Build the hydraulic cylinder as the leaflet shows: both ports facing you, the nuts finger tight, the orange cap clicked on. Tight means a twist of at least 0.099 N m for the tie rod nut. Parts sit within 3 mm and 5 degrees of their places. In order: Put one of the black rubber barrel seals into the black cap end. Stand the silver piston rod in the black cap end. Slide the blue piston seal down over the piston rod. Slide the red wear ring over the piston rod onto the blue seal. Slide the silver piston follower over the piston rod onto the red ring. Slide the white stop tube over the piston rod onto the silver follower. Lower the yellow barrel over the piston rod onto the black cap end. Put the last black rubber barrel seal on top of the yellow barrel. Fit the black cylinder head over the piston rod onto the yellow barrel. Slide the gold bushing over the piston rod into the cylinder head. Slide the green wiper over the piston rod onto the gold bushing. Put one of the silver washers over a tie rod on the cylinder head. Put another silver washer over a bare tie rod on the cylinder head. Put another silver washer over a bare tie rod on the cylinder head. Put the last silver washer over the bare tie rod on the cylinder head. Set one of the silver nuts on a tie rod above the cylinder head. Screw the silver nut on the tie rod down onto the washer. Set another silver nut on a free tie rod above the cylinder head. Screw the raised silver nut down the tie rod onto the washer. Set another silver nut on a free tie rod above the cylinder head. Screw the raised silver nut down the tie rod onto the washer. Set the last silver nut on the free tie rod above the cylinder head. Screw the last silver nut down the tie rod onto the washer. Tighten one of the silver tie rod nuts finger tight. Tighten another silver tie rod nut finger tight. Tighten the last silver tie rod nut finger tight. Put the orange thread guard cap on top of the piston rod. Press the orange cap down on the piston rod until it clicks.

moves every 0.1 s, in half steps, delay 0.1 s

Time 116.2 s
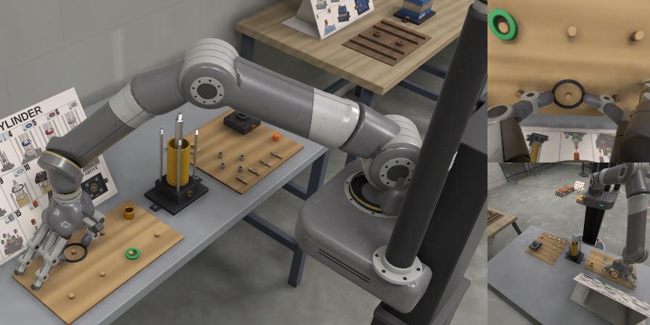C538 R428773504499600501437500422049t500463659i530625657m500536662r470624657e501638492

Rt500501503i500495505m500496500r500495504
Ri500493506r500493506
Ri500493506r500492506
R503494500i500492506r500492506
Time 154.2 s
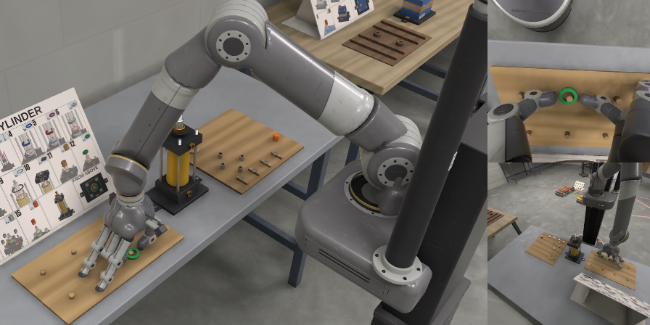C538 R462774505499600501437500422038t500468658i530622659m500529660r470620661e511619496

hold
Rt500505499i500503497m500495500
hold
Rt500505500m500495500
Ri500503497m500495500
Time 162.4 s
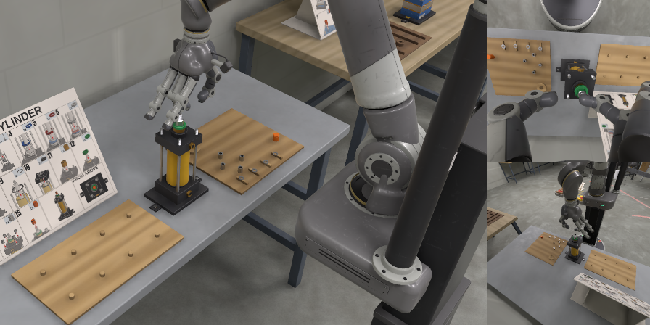C538 R495706571500600498437499422033t500470657i530624657m500527659r470620661e554586513

R598516548t500500501i500502498m500500501r500504496
R596516547t500501500i500499501m500497500r500499500
R594522545t500500501i500502499m500500501r500502498
R591532543502500501500t500502499i500498502m500497499r500499501
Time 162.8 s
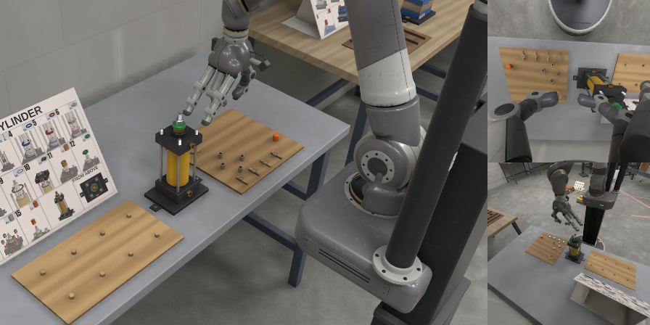C538 R517709582499600499437498422030t500471658i530623658m500525659r470623658e562584516

R579550538t500503500i500501499m500499501r500502498
R563574530t500502500m500499500r500501500e486518540
R541592520t500503499i500495504m500497499r500495504e471528549
R520602511t500500501i500501499m500499500r500501499e467536553
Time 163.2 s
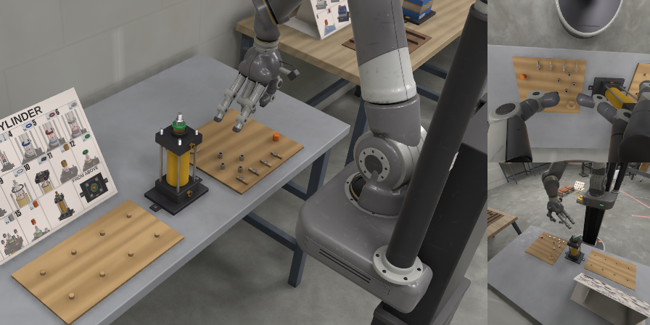C538 R535721590498600499437498422027t500473657i530623658m500523660r470624657e563586523

R507606503t500502499i500499501m500497499r500498501e465542556
R500608500t500503500i500504497m500500501r500504497e465548559
R498606499t500501500i500501499m500499500r500501499e468550559
R498602499t500502499i500495504m500497499r500495504e473554558
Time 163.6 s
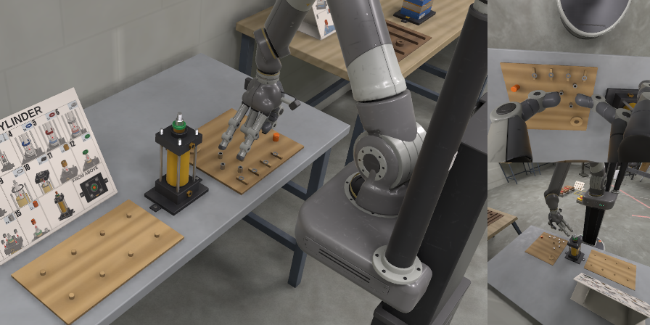C538 R537745592499600499437498422023t500474657i530623658m500521659r470623658e555596537

R498586499t500500501i500501499m500499500r500501500e480550551
R497562497t500502500i500499501m500497500r500499501e487538536
R498538499t500500501i500503497m500500501r500503497
R498516499t500501500i500502498m500502501r500502498
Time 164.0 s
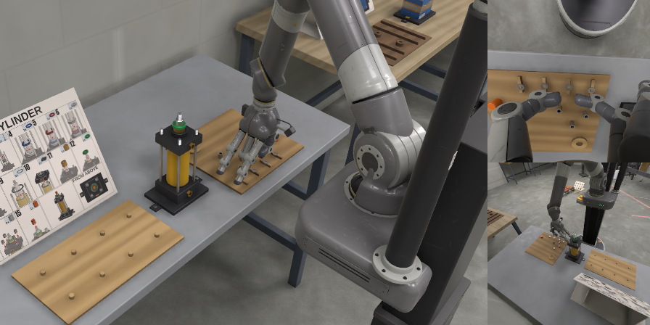C538 R538764592499600499437499422020t500476658i530623659m500519659r470622659e550607548

R498504499m500502501
R499500502502500501500t500501500
hold
hold
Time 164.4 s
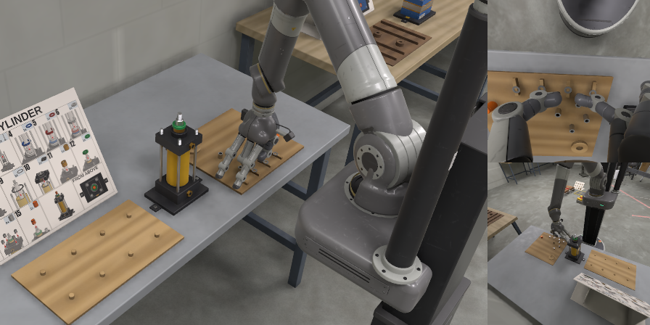C538 R537766591499600500437499422021t500476658i530624657m500520660r470624657e550608549

hold
hold
R498516499
R497532500
R497532500
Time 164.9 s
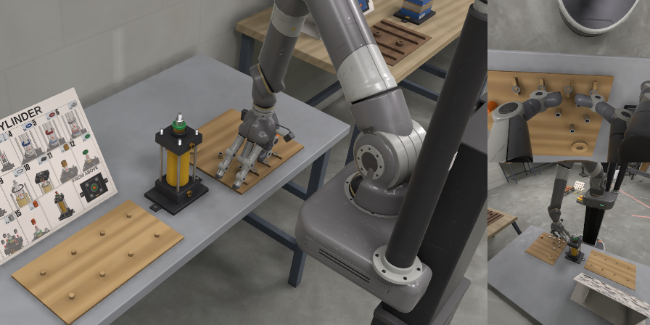C538 R537767591498600500437499422020t500477658i530624657m500520660r470624657e550609550

R498522499
R501510498
hold
hold
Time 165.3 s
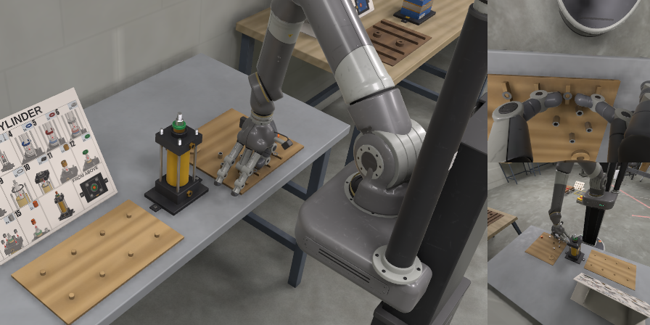C538 R537773592499600500437499422020t500477658i530624657m500520660r470624657e549613553

Rt500504500m500496500
Rt500505500m500495500
Rt500505500m500495500
Rt500504500m500495500
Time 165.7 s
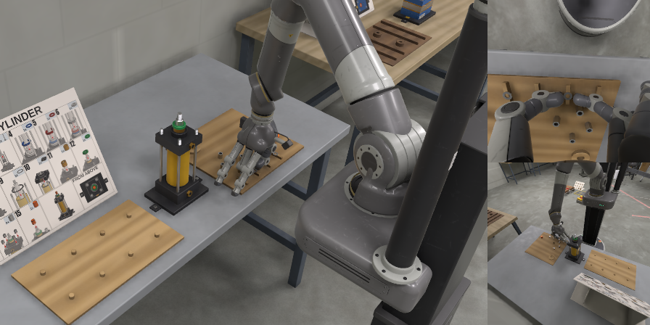C538 R537772592498600500437499422013t500480658i530624657m500517660r470624657e549613553

Rt500503500m500495500
Rt500503500m500495500
Rt500501500m500498500
Rt500500499i500499501m500498498r500499501
Rt500502498i500494505m500496497r500496504
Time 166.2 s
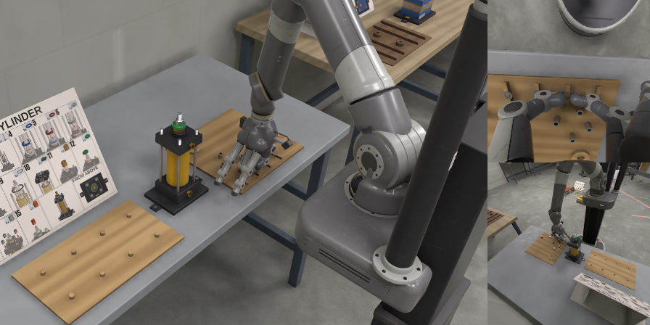C538 R537772592498600500437499422006t500483658i530624657m500513661r470624657e549613553

Ri500493506r500493506
Rt500503498i500492506m500495498r500492506
Rt500503499i500492506r500492506
Ri500492506r500492506
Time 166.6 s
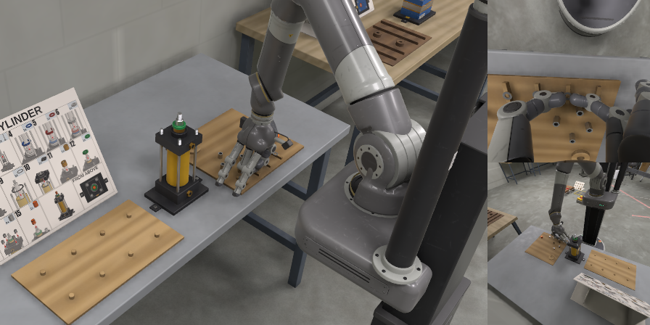C538 R537772592498600500437499422005t500483658i530618662m500512660r470618662e549613553

R500496500i500492505r500492505
R500480500i500492505r500492505
R498460499500496500500i500492505r500492505
R498434499500492500500i500493504r500493504
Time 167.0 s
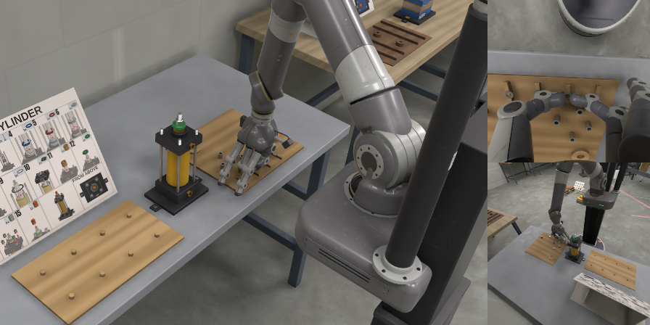C538 R537771592498600500437499422005t500483658i530608669m500512660r470608669e550611552

R498412499500488500500
R500402497500484500500e521440439
R495398496498482499500e522442435
R480398489498482499500
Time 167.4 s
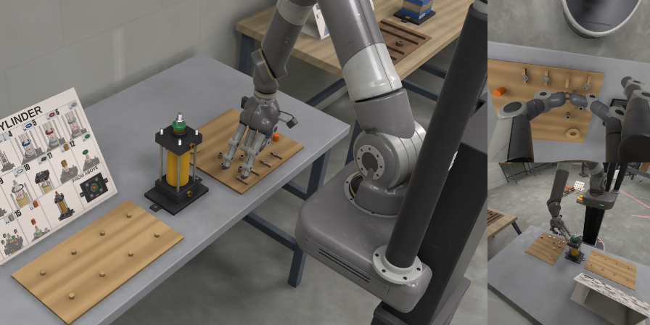C538 R537753591498600500445499417005t500483658i530601673m500512660r470601673e554599541

R465404482500480497500
R447418470500478497500
R432432460498478499500
R420444456498480499500
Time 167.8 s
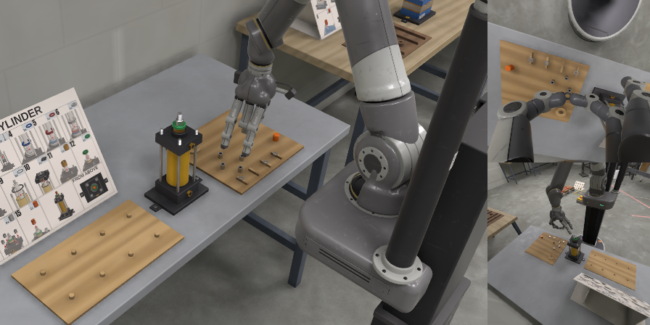C538 R529731587499600500459500409005t500483658i530601673m500512660r470601673e559589527

R415452452500480500500
R415456449500480500500
R415462449500480500500
R415474449500480500500
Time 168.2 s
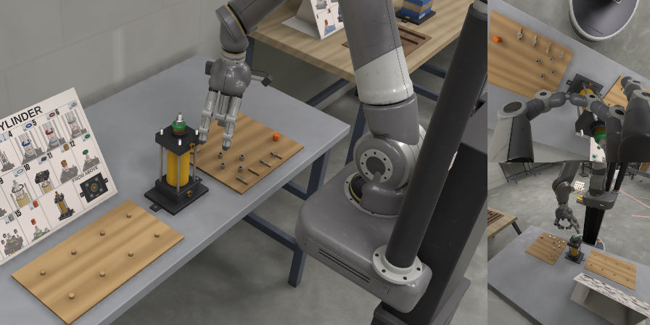C538 R511720577499600500474500404005t500483658i530601673m500512660r470601673e559586518

R422490453500482500500
R448514469498488499500
R477528487500494500500
R494524498
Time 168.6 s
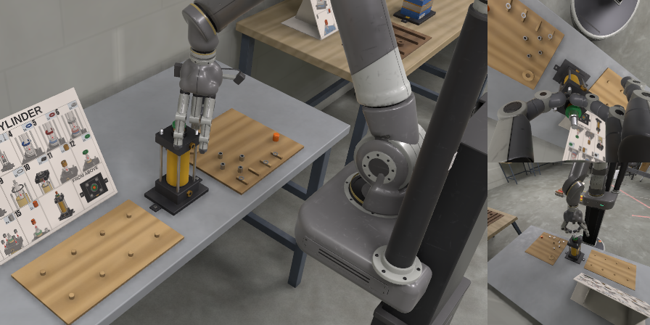C538 R495718567500600500486500401005t500483658i530601673m500512660r470601673e554587516

R500508500499498502500
R501502498
hold
hold
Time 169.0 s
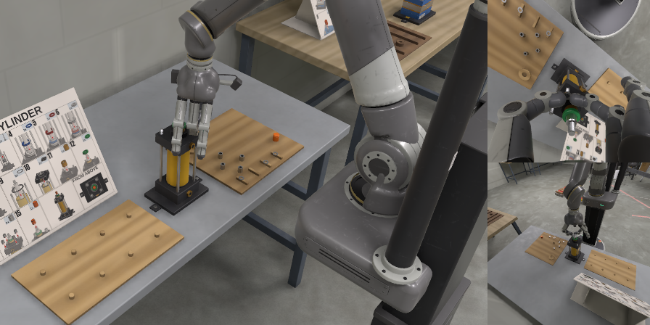C538 R494721566499600500488500401005t500483658i530601673m500512660r470601673e552588517

hold
hold
R502502501
R503504500
R503508500
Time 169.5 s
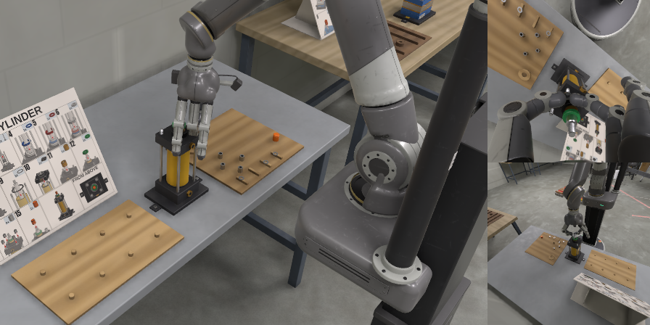C538 R495721567499600500488500401005t500483658i530601673m500512660r470601673e552588517

R502508501
R500510500e491502495
R500510500
R500510500
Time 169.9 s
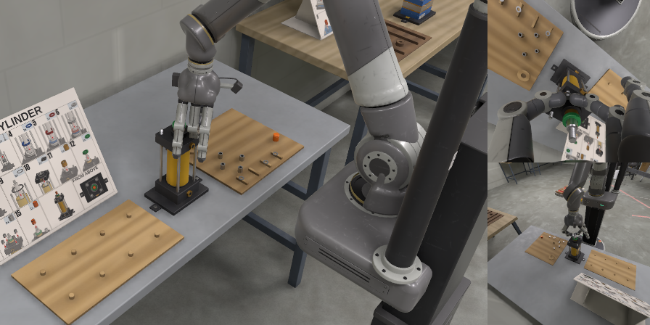C538 R495723567499600500488500401005t500483658i530601673m500512660r470601673e551589517

R502508501
R503506500
R500504500
R500502500
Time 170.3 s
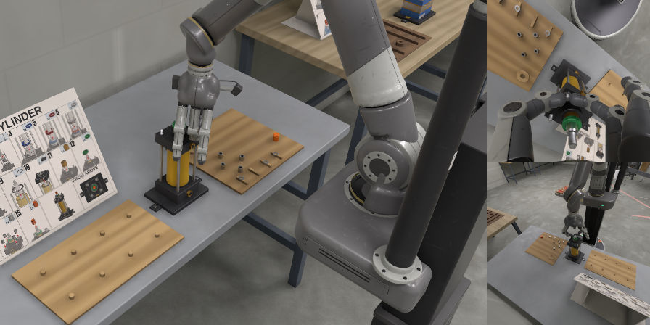C538 R495725567499600500488500401005t500483658i530601673m500512660r470601673e550589518

hold
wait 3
Rt500501499m500498499
Rt500499500m500499500
Rt500498500m500502500
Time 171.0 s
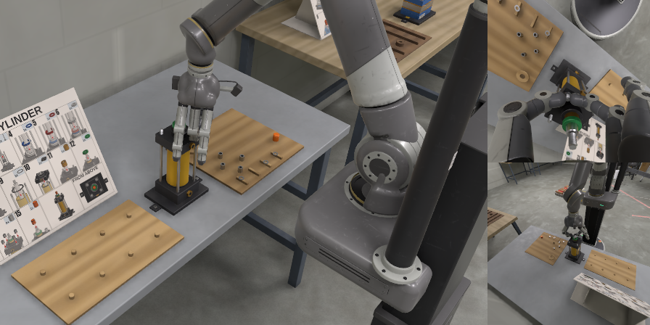C538 R495725567499600500488500401005t500483658i530601673m500512660r470601673e550589518

Rt500497500m500503500
Rt500496500m500505500
Rt500495500i500507496m500507500r500507496
Rt500497500i500514491r500514492
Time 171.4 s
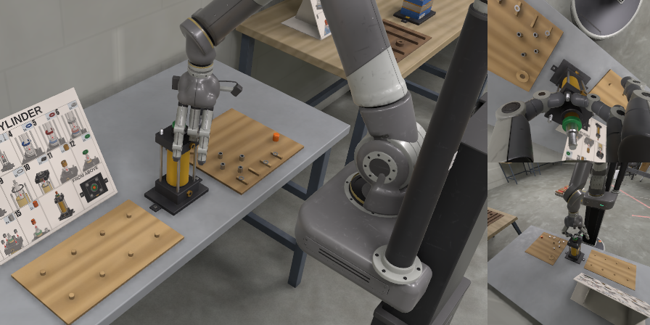C538 R495725567499600500488500401010t500480658i530601673m500514660r470601673e550589518

Ri500518488r500515490
Ri500515490r500514490
Ri500509493r500510492
Ri500505496r500507494
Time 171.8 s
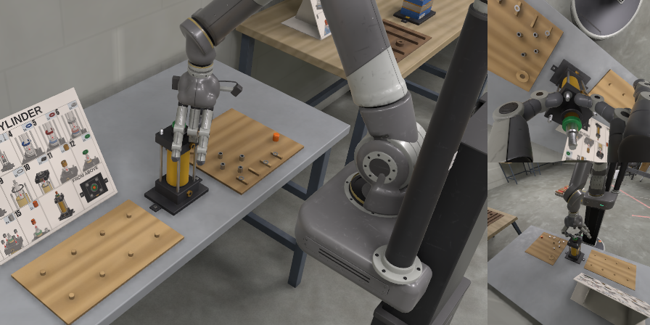C538 R495725567499600500488500401018t500478658i530619662m500520660r470617663e550589518

hold
Ri500502498r500502498
hold
hold
hold
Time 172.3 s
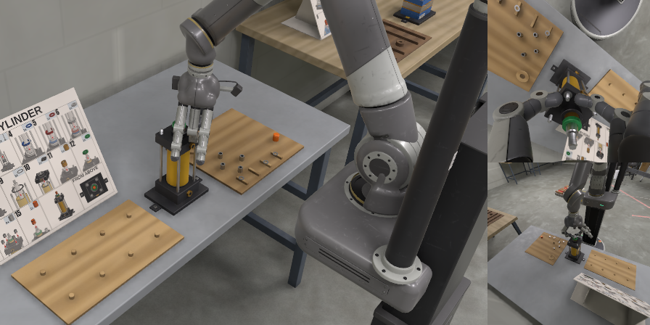C538 R495725567499600500488500401019t500477658i530624657m500520660r470624657e550589518

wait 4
R500480500500504500500
R500458500500512500500
R501436498500530500500
R503422500500548500500
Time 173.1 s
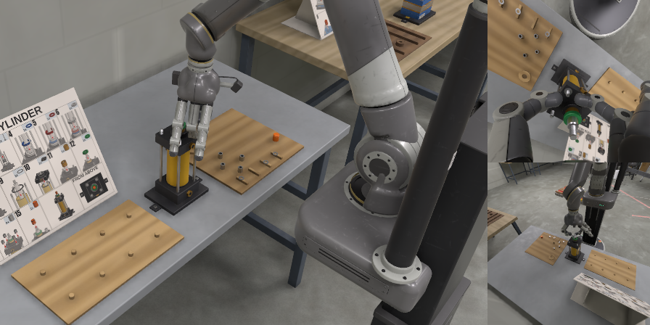C538 R495721567499600500484500401019t500477658i530624657m500520660r470624657e552588516

R503420505500558500500
R508430509498560499500
R519452515498560499500
R528474523498560499500
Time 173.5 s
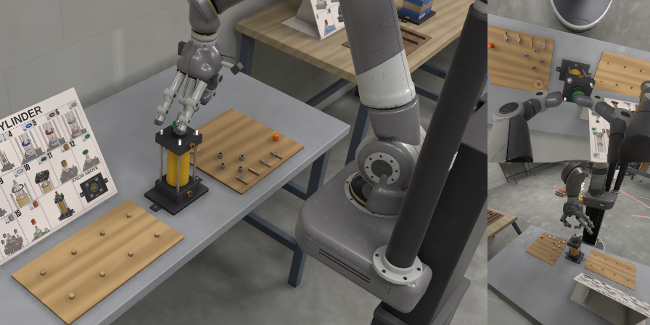C538 R496704567499600501445500417019t500477658i530624657m500520660r470624657e559583510

R537492527498560499500
R540506533500560500500
R545518536500560500500
R548526539500560500500
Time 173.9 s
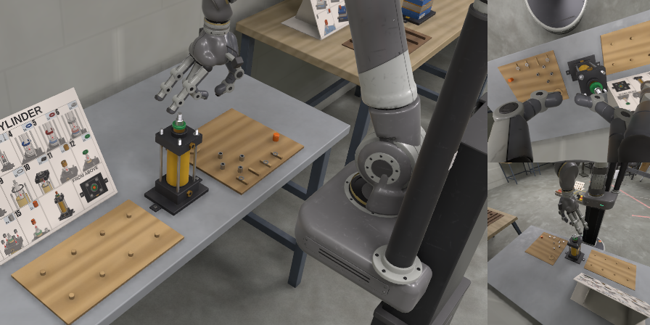C538 R503701573499600501413499451019t500477658i530624657m500520660r470624657e561582509

R550532540500560500500
R551534541500560500500
R551534541500560500500
R553536540501560498500e481512518
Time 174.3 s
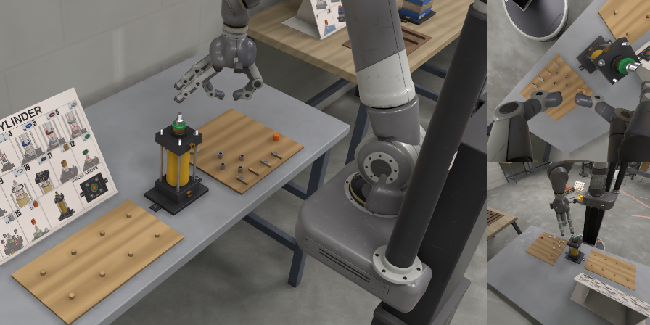C538 R514708582499600501400499497019t500477658i530624657m500520660r470624657e559584513

R553536540501560498500e478514518
R551534541502558501500e482516522
R553534543502558501500
R553534540500560500500
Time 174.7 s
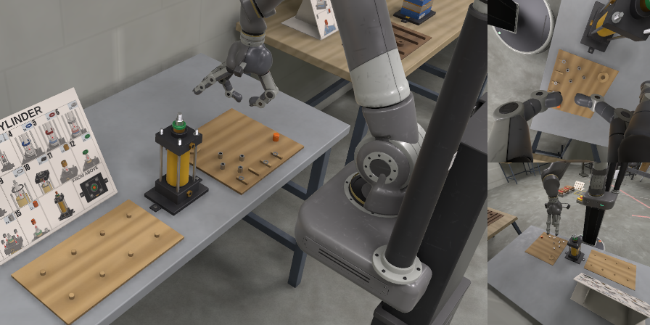C538 R526716591500600501410500543019t500477658i530624657m500520660r470624657e555587518

R551532539500560500500
R550532540503560500500
R553534540503560500500
R551538539500560500500
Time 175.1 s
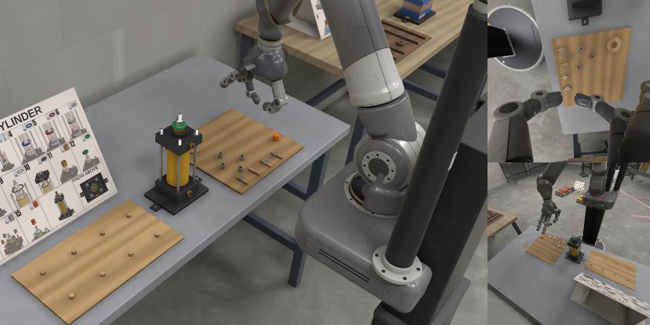C538 R537723601500600501440500580019t500477658i530624657m500520660r470624657e551592525

R545544536500560500500
R540548533502560501500
R535554526503560500500
R529556521503556500500e468544533
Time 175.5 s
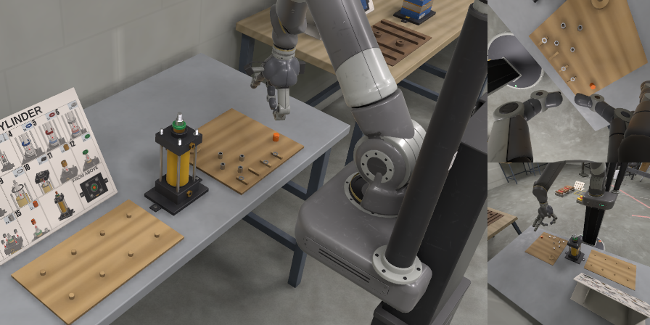C538 R547733609501600500484500599019t500477658i530624657m500520660r470624657e546599534

R514536511502532501500
hold
R500498500
R500498500501500498500
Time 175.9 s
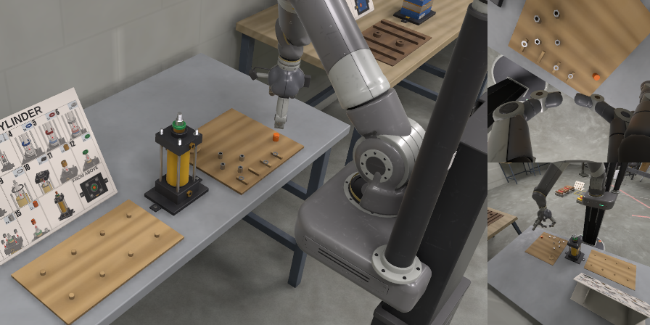C538 R551741612501600500511500599019t500477658i530624657m500520660r470624657e542605539

hold
hold
R507536503500526500500
R511574509500552500500
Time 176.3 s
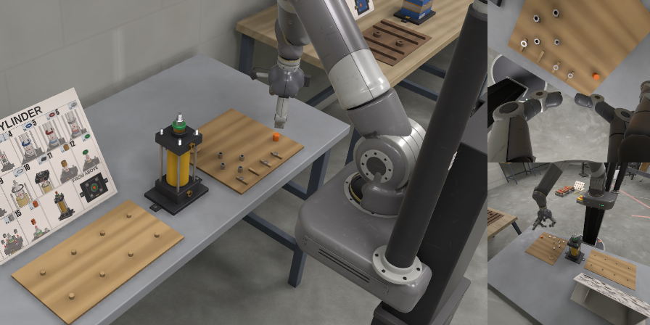C538 R551741612501600501511499599019t500477658i530624657m500520660r470624657e541605538

R508592509500560500500
R505588504502556501500
R503570500502544501500
R500548500502530501500
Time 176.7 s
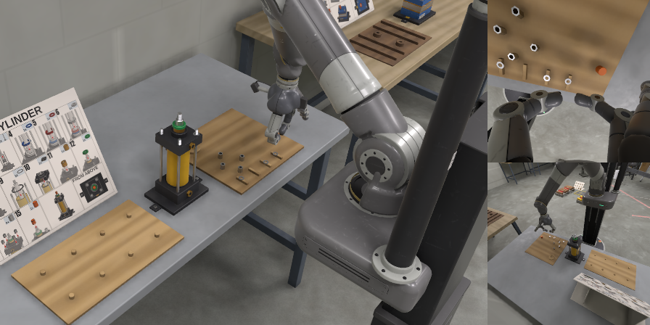C538 R553759614502600500551499586019t500477658i530624657m500520660r470624657e534619547

R500526500503516500500
R501510498
hold
R500500500500500500500
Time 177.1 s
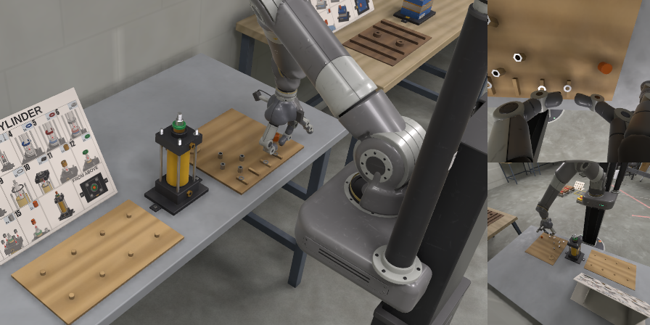C538 R553766614502600500563499578019t500477658i530624657m500520660r470624657e532624549

hold
hold
hold
R499516502
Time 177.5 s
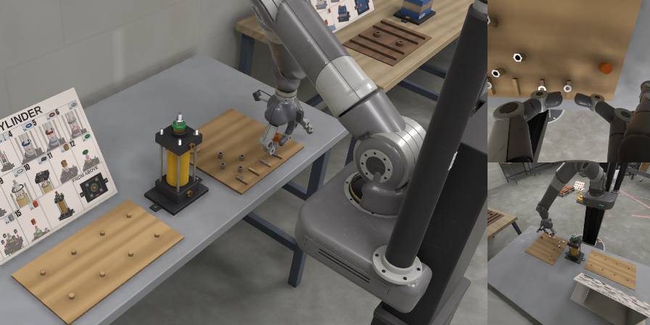C538 R553766614502600500563499578019t500477658i530624657m500520660r470624657e532624549

R499532502
R499532502
R497522500
R500510500
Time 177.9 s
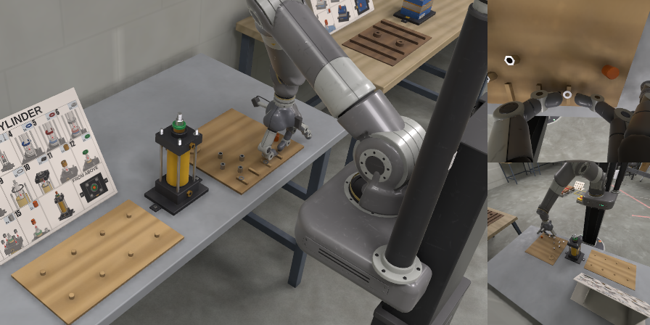C538 R553772614502600500563499578019t500477658i530624657m500520660r470624657e532628551

hold
hold
Rt500504500m500496500
Rt500505500m500495500
Rt500505500m500495500
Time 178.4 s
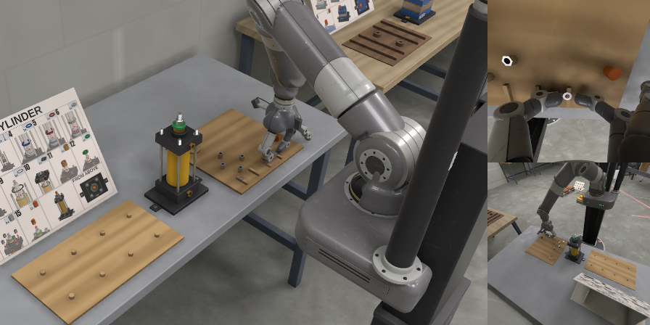C538 R553773614502600500563499578018t500478658i530624657m500519660r470624657e532629552

Rt500504500m500495500
Rt500504500m500495500
Rt500501500m500498500
Rt500500498i500499501m500498498r500499501
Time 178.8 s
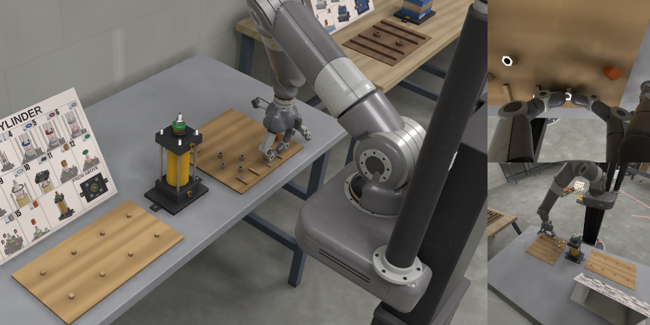C538 R553773614502600500563499578007t500483658i530624657m500513660r470624657e532629552

Rt500501497i500494505m500496497r500495504
Rt500502498i500493506r500493506
Rt500504499i500492506m500496499r500492506
Rt500503499i500492506r500492506
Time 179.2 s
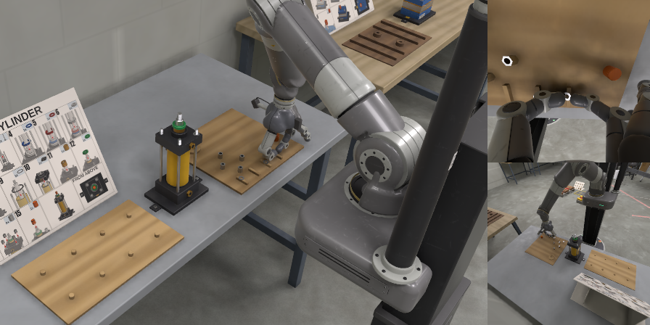C538 R553773614502600500563499578006t500482657i530620661m500512659r470620660e532629552

Ri500492506r500492506
Rt500504498i500492505r500492505
R500496500i500492505r500492505
R500480500500494500500i500492505r500492505
